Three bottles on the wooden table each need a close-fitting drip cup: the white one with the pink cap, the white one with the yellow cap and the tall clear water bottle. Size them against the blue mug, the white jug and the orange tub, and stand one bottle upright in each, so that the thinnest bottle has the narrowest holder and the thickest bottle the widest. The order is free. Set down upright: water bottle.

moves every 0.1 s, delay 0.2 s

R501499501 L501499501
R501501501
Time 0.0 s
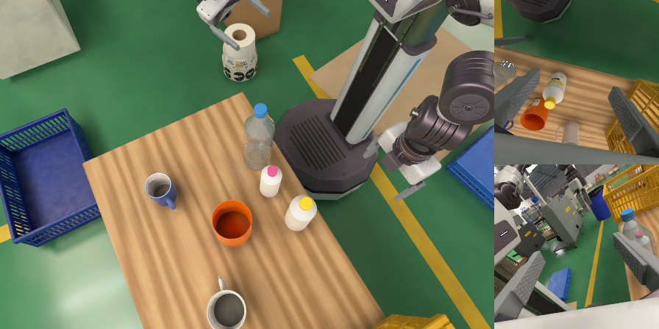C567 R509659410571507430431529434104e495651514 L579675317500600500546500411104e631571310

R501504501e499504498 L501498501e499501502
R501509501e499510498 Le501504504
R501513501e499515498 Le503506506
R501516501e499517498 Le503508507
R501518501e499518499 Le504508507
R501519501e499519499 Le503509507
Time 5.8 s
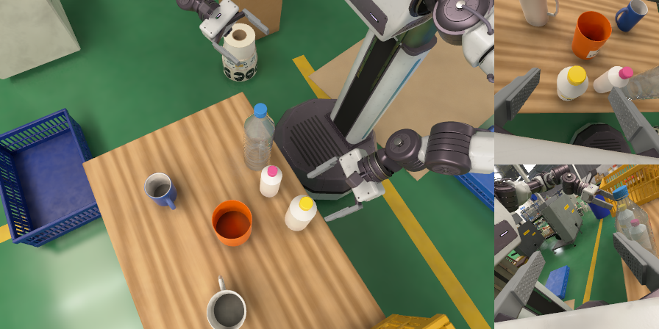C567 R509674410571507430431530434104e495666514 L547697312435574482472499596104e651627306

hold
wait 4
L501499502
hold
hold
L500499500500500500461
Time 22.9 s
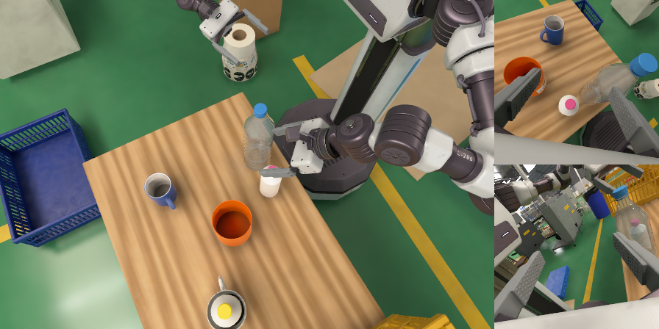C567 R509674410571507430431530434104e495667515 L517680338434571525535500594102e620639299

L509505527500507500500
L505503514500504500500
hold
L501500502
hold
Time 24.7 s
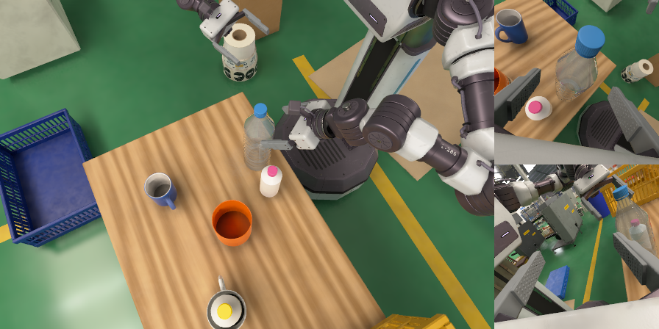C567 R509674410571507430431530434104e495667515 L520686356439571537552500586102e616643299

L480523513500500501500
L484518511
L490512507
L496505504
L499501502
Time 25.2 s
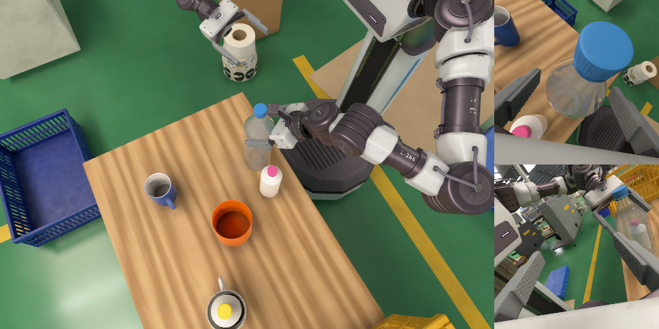C567 R509674410571507430431530434104e495667515 L510697362439570537552500585102e605652302

hold
hold
L501499500500500500465
hold
hold
hold
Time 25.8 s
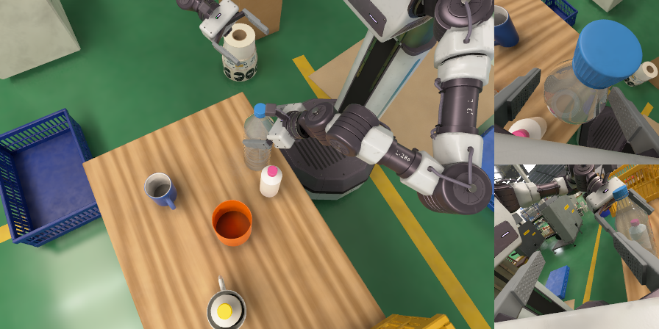C567 R509674410571507430431530434104e495667515 L510698363439570537552500586100e603653303

hold
hold
hold
hold
hold
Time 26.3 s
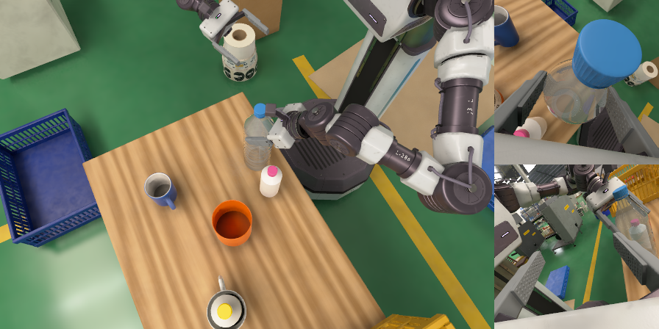C567 R509674410571507430431530434104e495667515 L510698363439570537552500586084e603653303

hold
L501492501
L501483501
L500467500500497501500
L500455499500493501500
L496454497500491501500
L491458494500490501500
L482463487500487501500
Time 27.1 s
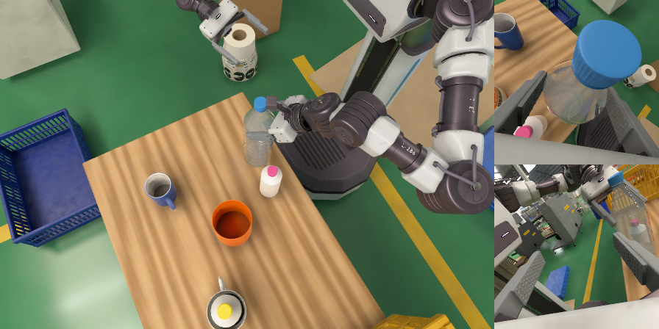C567 R509674410571507430431530434104e495667515 L510688362438571534548500588084e601647302

L473466481500485501500e474476503
L466470475500483501500e474471504
L463474473500482501500e474468506
L467478473499483501500e477471506
Re499500498 L474483476499485501500e483476506
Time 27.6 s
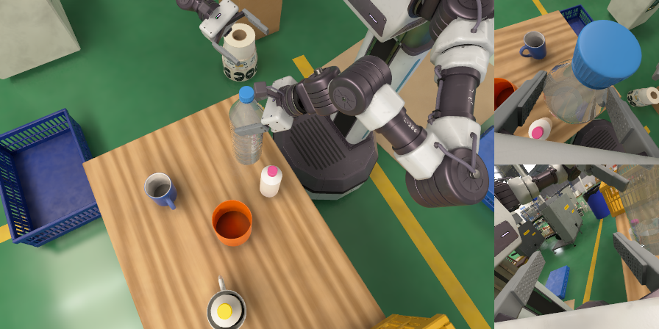C567 R508674410571507430431530434104e495667515 L499671355432571520527499596084e589635302

L482487473500487501500e490479504
L488489470500487501500e496487502
L494490461500486501500e501492500
L499491455500484501500e504493499
L504492448500483500500e511489497
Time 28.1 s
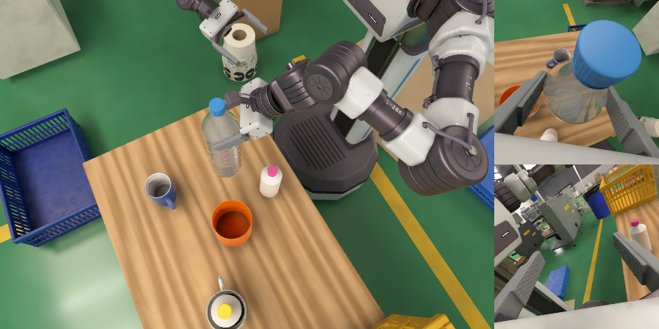C567 R508674410571507430431530434104e495667515 L485664342429571501501500600084e582623305

L509493446499483500500e512488497
L513494447499484500500e514494496
L515496451500486501500e516500495
L513496462500490501500e514500496
L511498474500493501500
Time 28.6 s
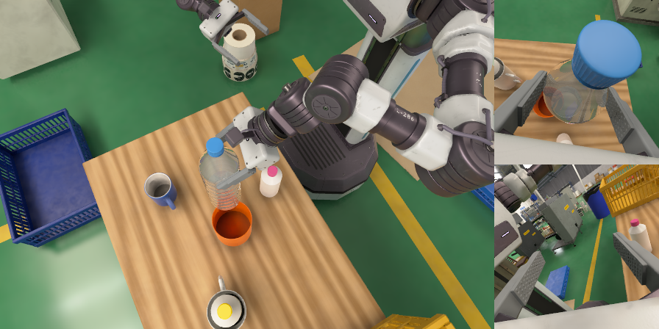C567 R509674410571507430431530434104e495667515 L486662316432571481473500596084e588618303

L506497488
hold
L501497502499500500500
hold
hold
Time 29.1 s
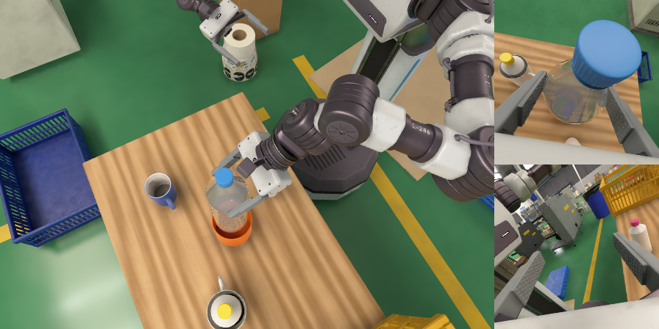C567 R509674410571507430431530434104e495667515 L490662304434571474463499593084e593619302

L502504502
L502511502
L502516501
L502515501
L502516501
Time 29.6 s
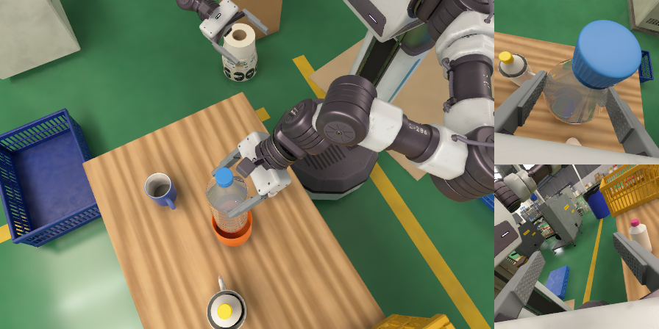C567 R509674410571507430431530434104e495667515 L490664304434571474463500593084e593620302

L502518502
L502526501
L502533502
L502538501
L501538501
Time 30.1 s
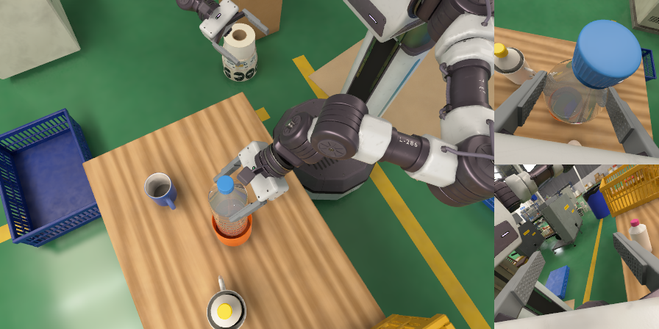C567 R509674410571507430431530434104e495667515 L490675304434571474463500593084e594626301

L502535501
L502529502
L502519502
L502511502
L501503501
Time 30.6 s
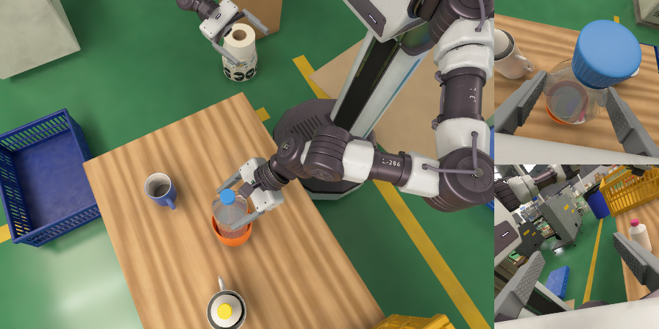C567 R509674410571507430431530434104e495667515 L490694304434571474463500593084e595636301

L501499501
hold
hold
L501500501500500500519
hold
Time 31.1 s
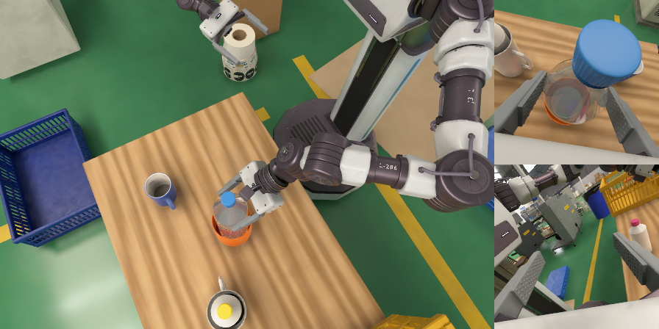C567 R509674410571507430431530434104e495667515 L490697304434571474463500593084e596638301

hold
hold
hold
hold
L501499501
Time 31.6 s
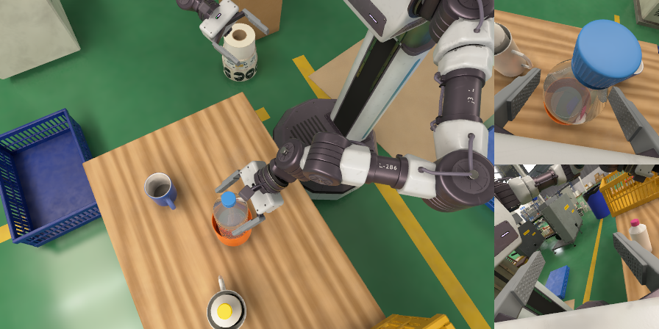C567 R509674410571507430431530434104e495667515 L490698304434571474463500593103e596638301

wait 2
L505494503
L511488505
L519479508
L525475511
L527478514e513485497
L528486517500501500500
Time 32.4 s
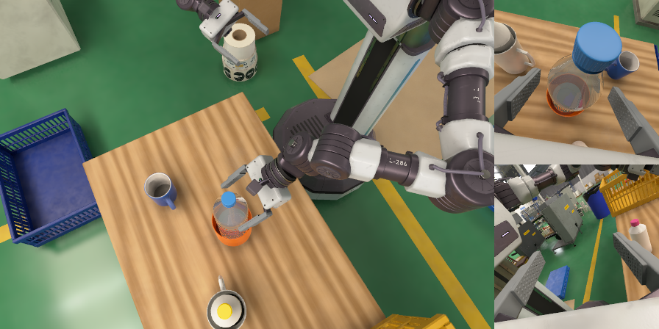C567 R509674410571507430431530434104e495667515 L495692306434570474463500593103e598636300

L529499522501502499500
L531509527501503498500
L532520532501504498500
L532528535500506498500
L532533536501506498500
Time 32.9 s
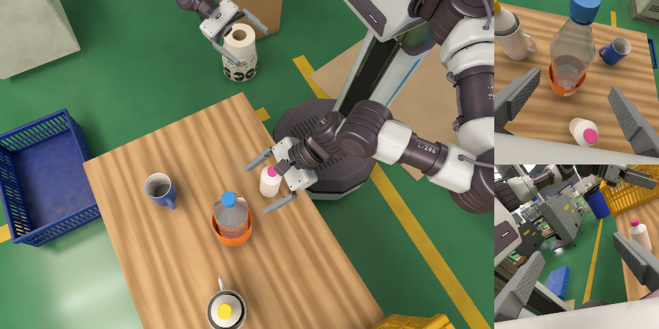C567 R509674410571507430431530434104e495667515 L508689315434571476465500594103e606632299

L530533536501506498500
L529532534501505498500
L526529531501504498500
L521522524501503499500
L514515516e507509502
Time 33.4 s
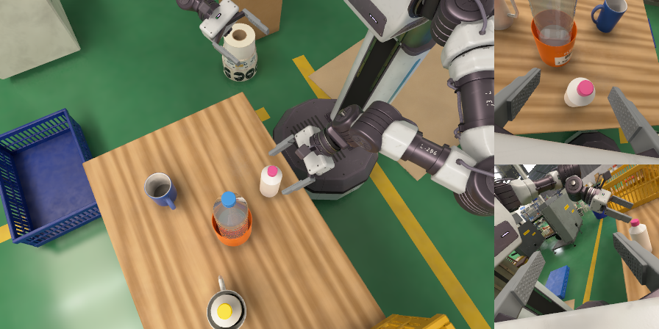C567 R509674410571507430431530434104e495667515 L525706333435574483475500597103e613640299

L508507509500501500500
hold
hold
hold
L495506498500500500488
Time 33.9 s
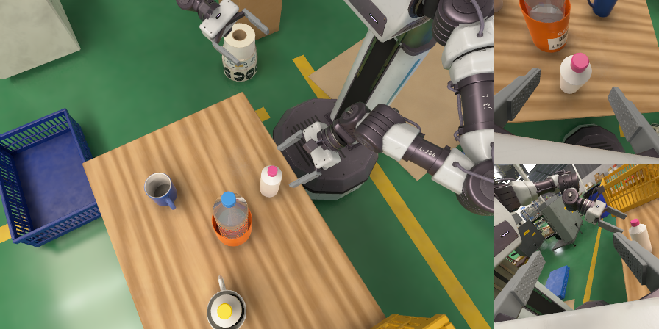C567 R509674410571507430431530434104e495667514 L530712339435574485477500597103e615645300

L489513497
L481523495
L476527494
L478525494
L483517497
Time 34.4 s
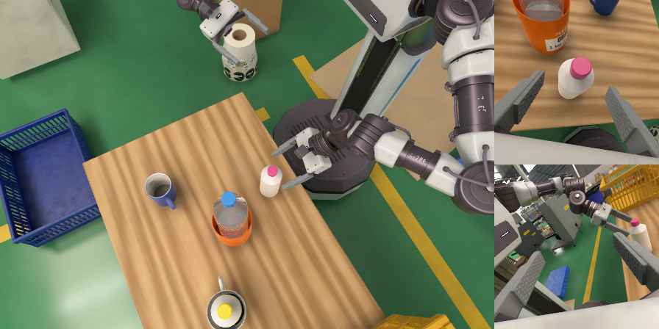C567 R509674410571507430431530434104e495667514 L524718337435574485477500597091e614649301

L492508499
L498502500
hold
hold
hold
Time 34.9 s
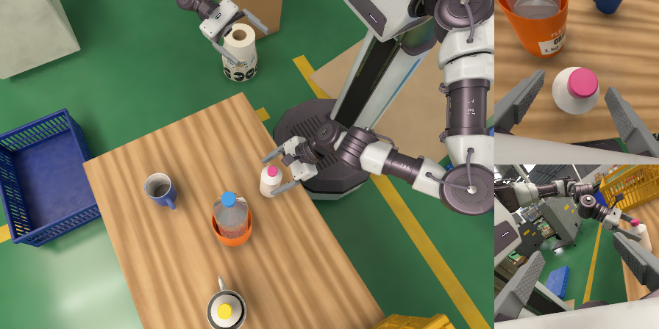C567 R509674410571507430431530434104e495667515 L518725336435574485477500597091e611655303

L501500501500500500460
L501500501500500500460
L501499501500501500460
L501499500500500500460
L501499500500500500467
hold
